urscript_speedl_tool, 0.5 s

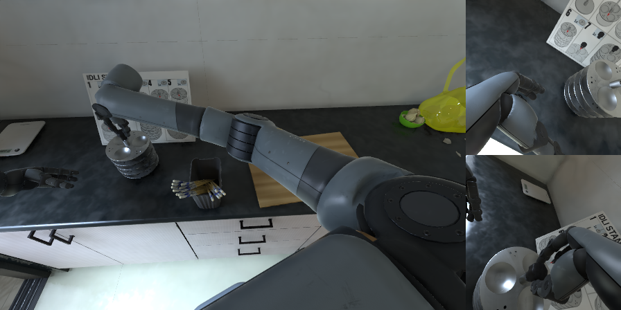R -375 454 481, -1 100 -2, -88 0 48, 14, tips 17 25 124, 25 66 125, 6 45 64, -13 42 57. L -499 507 317, 81 57 15, 52 -56 -64, 96, tips 17 13 122, 29 -106 123, 6 -107 125, -18 -107 121. Camera 656, 0 77 64, 100 0 0

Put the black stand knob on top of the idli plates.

speedl(in_tool([0.000, 0.000, 0.004, 0.00, 0.00, 0.00]), a=5) # right
rq_move(254) # right
set_thumb([0.000, 0.000, 0.000]) # right
set_index([0.000, 0.000, 0.000]) # right
set_middle([0.000, 0.000, 0.000]) # right
set_ring([0.000, 0.000, 0.000]) # right
speedl(in_tool([0.000, 0.000, 0.000, 0.00, 0.00, 0.00]), a=5) # left
rq_move(0) # left
set_thumb([0.000, 0.000, 0.000]) # left
set_index([0.000, 0.000, 0.000]) # left
set_middle([0.000, 0.000, 0.000]) # left
set_ring([0.000, 0.000, 0.000]) # left
